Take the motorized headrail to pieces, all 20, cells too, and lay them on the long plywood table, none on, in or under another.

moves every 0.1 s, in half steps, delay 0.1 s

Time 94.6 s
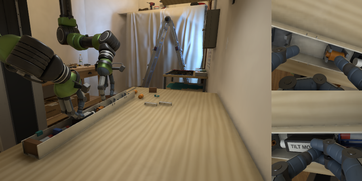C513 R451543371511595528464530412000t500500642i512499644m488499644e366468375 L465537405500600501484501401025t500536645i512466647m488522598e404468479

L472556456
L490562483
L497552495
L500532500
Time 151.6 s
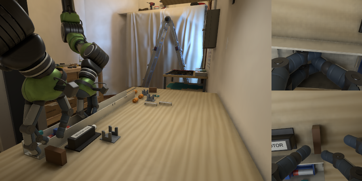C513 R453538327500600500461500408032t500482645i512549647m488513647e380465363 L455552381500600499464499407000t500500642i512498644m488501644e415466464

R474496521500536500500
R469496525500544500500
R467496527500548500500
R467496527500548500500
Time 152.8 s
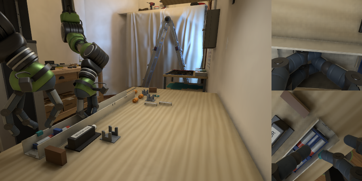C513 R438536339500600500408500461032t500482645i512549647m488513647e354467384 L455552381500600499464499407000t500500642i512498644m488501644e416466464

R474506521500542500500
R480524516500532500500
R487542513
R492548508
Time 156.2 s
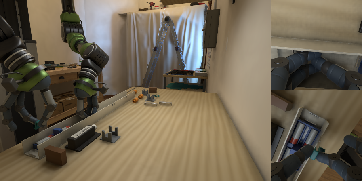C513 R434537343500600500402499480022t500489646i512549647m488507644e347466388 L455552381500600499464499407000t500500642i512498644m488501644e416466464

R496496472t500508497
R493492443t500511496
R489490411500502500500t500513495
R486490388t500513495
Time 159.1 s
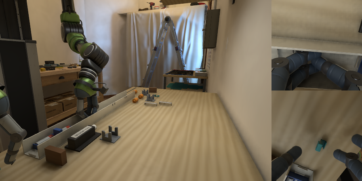C513 R430541313500600500402500481063t500467645i512559646m488534647e363468378 L455552381500600499464499407000t500500642i512498644m488501644e416466464

R500486500i500494500
Ri500493500
Ri500493500
Ri500493500
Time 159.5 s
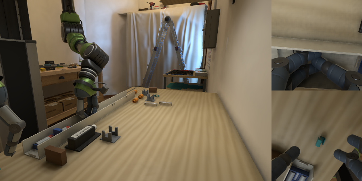C513 R430539313500600500402500481061t500465645i512552647m488534647e362468378 L455552381500600499464499407000t500500642i512498644m488501644e416466464

Ri500493500
Ri500493500
Ri500493500
R501500504500498500500t500506500m500493500
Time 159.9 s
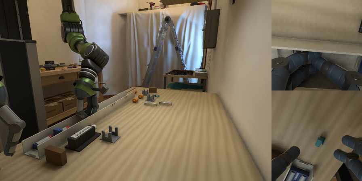C513 R430539313500600500402500481057t500465645i512544646m488534647e363468378 L455552381500600499464499407000t500500642i512498644m488501644e416466464

R505500514500490500500t500512500i500488500m500488500
R510500527500480500500i500488500m500488500
R516500543500468500500t500505500i500488500m500495500
R521500557500458500500t500504500i500488500m500496500
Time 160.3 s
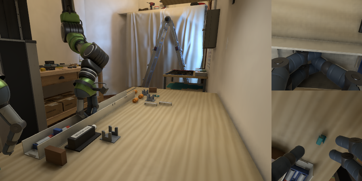C513 R431539315500600500403500474035t500476645i512533647m488523647e362468378 L455552381500600499464499407000t500500642i512498644m488501644e416466464

R524500563500452500500t500501500i500499500
R525498566500448498500t500510498i500495499m500492498
R525498566500448498500t500501500i500495500m500499500
R525500568500448498500i500495500
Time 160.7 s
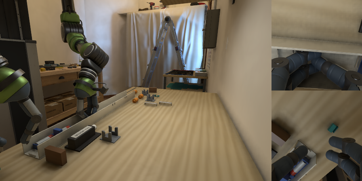C513 R434539325500600500413500450024t500481645i512526646m488518646e361468379 L455552381500600499464499407000t500500642i512498644m488501644e416466464

R525500568500448500500i500496500
R525500568500448500500i500498500
R525500566502448500500
R525500566502450500500
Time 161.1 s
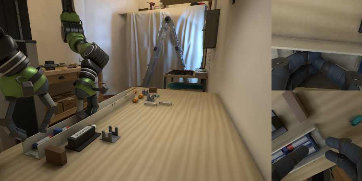C513 R438538336500600499432500427025t500479645i512521646m488520647e361468378 L455552381500600499464499407000t500500642i512498644m488501644e416466464

R525500566502450500500
R522500561500454500500
R519500550500460500500
R514500536502472500500
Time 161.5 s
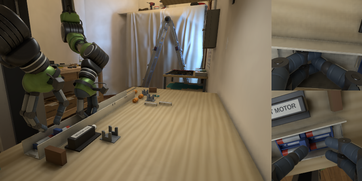C513 R443539347500600499457499410025t500478645i512521646m488520647e363468377 L455552381500600499464499407000t500500642i512498644m488501644e416466464

R507500520502484500500
hold
hold
hold
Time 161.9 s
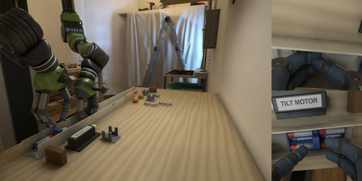C513 R444539350500600500463500407025t500478645i512521646m488520647e364468376 L455552381500600499464499407000t500500642i512498644m488501644e416466464

R500516502
R500532502500498500500
R500542502
R500540502
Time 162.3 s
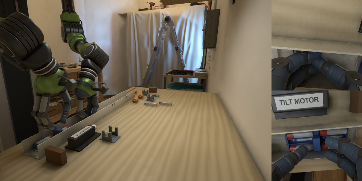C513 R443542350500600500464500407025t500478645i512521646m488520647e364468376 L455552381500600499464499407000t500500642i512498644m488501644e416466464

R500526502
R500514500
hold
hold
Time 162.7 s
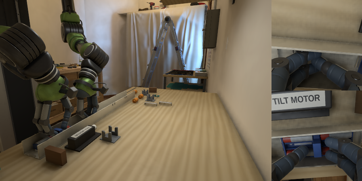C513 R443546350500600500464500407025t500478645i512521646m488520647e365468376 L455552381500600499464499407000t500500642i512498644m488501644e416466464

hold
Rt500503500i500496500m500496500
Rt500504500m500495500
Rt500504500i500495500m500495500
Rt500504500i500495500m500495500
Rt500504500i500495500m500495500
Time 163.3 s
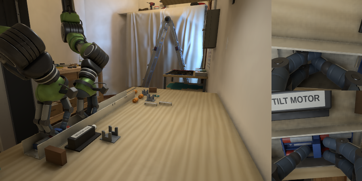C513 R443546350500600500464500407017t500482645i512517646m488516647e365468375 L455552381500600499464499407000t500500642i512498644m488501644e416466464

Rt500504500i500495500m500495500
Rt500504500i500495500m500498500
Rt500504500i500501500m500500499
Rt500504498i500496498m500495498
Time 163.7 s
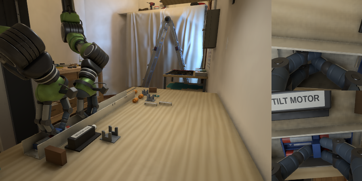C513 R443546350500600500464500407010t500487645i512513647m488513647e365468376 L455552381500600499464499407000t500500642i512498644m488501644e416466464

R500496502t500513494i500489495m500487495
R500494500t500521488i500481491m500480491
R500490500t500523487i500479490m500478490
R500484500i500480491
R500468502
R501450502
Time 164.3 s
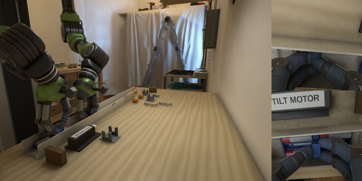C513 R443545350500600500464500407006t500488644i512512646m488511647e365468376 L455552381500600499464499407000t500500642i512498644m488501644e415466464

R501440502
R500440502
R498460501
hold
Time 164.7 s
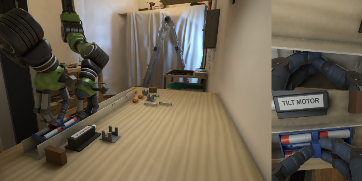C513 R443536350500600500464500407006t500489644i512512646m488511647e363468377 L455552381500600499464499407000t500500642i512498644m488501644e416466464

hold
R500498500
hold
hold
R500494500 L499502506
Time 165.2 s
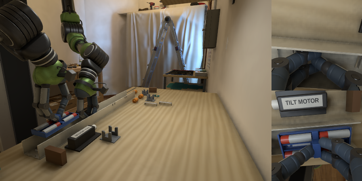C513 R443535350500600500464500407006t500489644i512512646m488511647e363468377 L455552381500600499464499407000t500500642i512498644m488501644e416466464

R500488500 L499488506
L499460506
L498432501
L495420495491500502500
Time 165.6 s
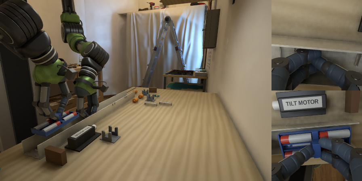C513 R444534350500600500464500407006t500489644i512512646m488511647e363468377 L456545381500600499464499407000t500501642i512498644m488500644e414467466

L492426490482500506500
L492448484470500511500
L495468478463500516500
L494486476459500517500
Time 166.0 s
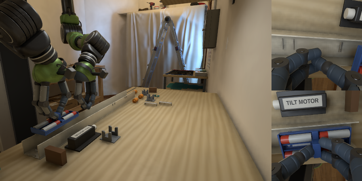C513 R443534350500600500464500407006t500489644i512512646m488511647e363468377 L454537378495599486464485408000t500501642i512498644m488500644e412467469

Rt500521489i500480490 L496492474457500516500
L495496478462500513500
L494496484470500511500
L496496491
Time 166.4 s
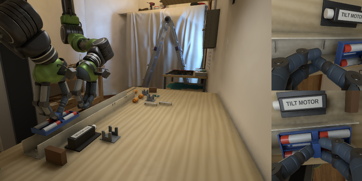C513 R444534350500600500464500407006t500489644i512512646m488511647e363468377 L454536374486592464466462414000t500501642i512498644m488500644e412467471

L497498497491500504500
hold
hold
hold
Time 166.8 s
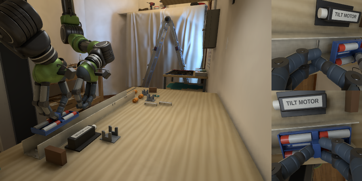C513 R444534350500600500464500407006t500489644i512512646m488511647e363468377 L453536373485591462467459415000t500501642i512498644m488500644e412467471

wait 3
R498496501 L497498503
hold
hold
R497498503 L499500504
hold
hold
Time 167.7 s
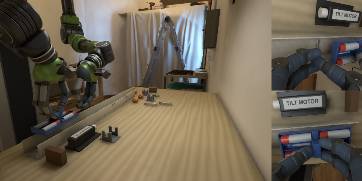C513 R443533350500600500464500407006t500489644i512512646m488511647e363468377 L453536373485591462467459415000t500501642i512498644m488500644e412467471

hold
B501503500
B505510501
R500498502 B511521502
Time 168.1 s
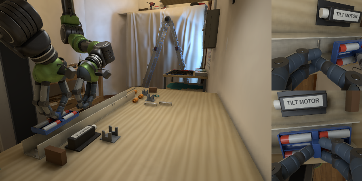C513 R445533352500600500464500407006t500489644i512512646m488511647e364468378 L455536375486591462467460415000t500501642i512498644m488500644e413467473

B517532503
B521543504
B525550505
B527555505
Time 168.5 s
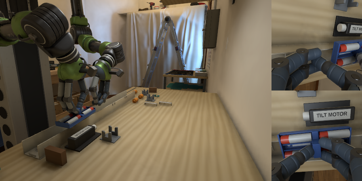C513 R460533365500600500465500406006t500489644i512512646m488511647e379468390 L470536388486591462468459415000t500501642i512498644m488500644e427467486

B529558506
B529559506
B528557505
B526552505
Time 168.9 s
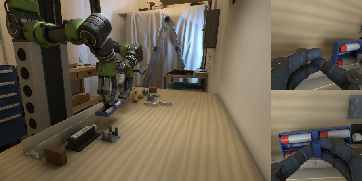C513 R482533385500600500467500406006t500489644i512512646m488511647e400468409 L491536408486591461469459414000t500501642i512498644m488500644e447467505

B523546505
B519538504
L495498497 B514528502
B509517501
